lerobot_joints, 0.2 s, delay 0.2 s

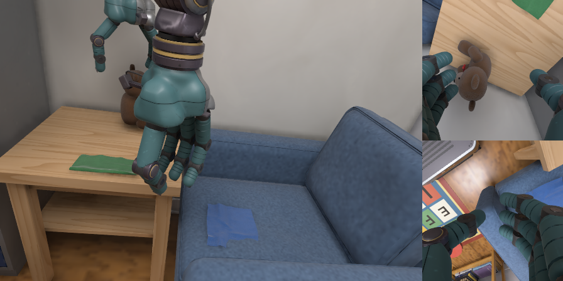R joints -51 60 -15 103 -4 30 -15, 503 239 790, 1 0 -100, 49 87 1, 26, tips 0 -29 232, 37 26 235, 0 26 234, -37 26 235. L joints 44 16 -13 114 -24 34 -7, 318 716 884, -5 8 -100, -87 -50 1, 149, tips 0 90 232, 37 -88 234, 0 -87 235, -37 -88 235. Torso joints 51. Camera 517 -210 1128, 12 87 -47, 99 -5 15
{"right_j1.pos": -50.5, "right_j2.pos": 60.3, "right_j3.pos": -14.7, "right_j4.pos": 103.4, "right_j5.pos": -3.7, "right_j6.pos": 30.1, "right_j7.pos": -15.3, "right_grip.pos": 13, "right_thumb_x.pos": 0.0, "right_thumb_y.pos": -28.9, "right_thumb_z.pos": 231.9, "right_index_x.pos": 36.8, "right_index_y.pos": 25.7, "right_index_z.pos": 234.7, "right_middle_x.pos": 0.0, "right_middle_y.pos": 25.6, "right_middle_z.pos": 234.5, "right_ring_x.pos": -36.8, "right_ring_y.pos": 25.9, "right_ring_z.pos": 234.8, "left_j1.pos": 43.5, "left_j2.pos": 15.6, "left_j3.pos": -13.0, "left_j4.pos": 114.0, "left_j5.pos": -23.9, "left_j6.pos": 34.0, "left_j7.pos": -7.1, "left_grip.pos": 74, "left_thumb_x.pos": 0.0, "left_thumb_y.pos": 90.1, "left_thumb_z.pos": 232.1, "left_index_x.pos": 36.8, "left_index_y.pos": -87.7, "left_index_z.pos": 234.5, "left_middle_x.pos": 0.0, "left_middle_y.pos": -87.0, "left_middle_z.pos": 234.8, "left_ring_x.pos": -36.8, "left_ring_y.pos": -87.8, "left_ring_z.pos": 234.6, "t1.pos": 51.2}

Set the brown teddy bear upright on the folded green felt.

{"right_j1.pos": -50.5, "right_j2.pos": 60.2, "right_j3.pos": -14.7, "right_j4.pos": 103.4, "right_j5.pos": -3.7, "right_j6.pos": 30.1, "right_j7.pos": -15.4, "right_grip.pos": 13, "right_thumb_x.pos": 0.0, "right_thumb_y.pos": -28.7, "right_thumb_z.pos": 232.1, "right_index_x.pos": 36.9, "right_index_y.pos": 25.8, "right_index_z.pos": 234.7, "right_middle_x.pos": 0.0, "right_middle_y.pos": 25.5, "right_middle_z.pos": 235.0, "right_ring_x.pos": -36.9, "right_ring_y.pos": 25.5, "right_ring_z.pos": 234.8, "left_j1.pos": 44.2, "left_j2.pos": 21.2, "left_j3.pos": -15.3, "left_j4.pos": 103.0, "left_j5.pos": -22.8, "left_j6.pos": 37.6, "left_j7.pos": -4.1, "left_grip.pos": 74, "left_thumb_x.pos": 0.0, "left_thumb_y.pos": 90.5, "left_thumb_z.pos": 232.0, "left_index_x.pos": 36.9, "left_index_y.pos": -88.1, "left_index_z.pos": 234.4, "left_middle_x.pos": 0.0, "left_middle_y.pos": -87.4, "left_middle_z.pos": 234.8, "left_ring_x.pos": -36.9, "left_ring_y.pos": -88.2, "left_ring_z.pos": 234.6, "t1.pos": 51.2}
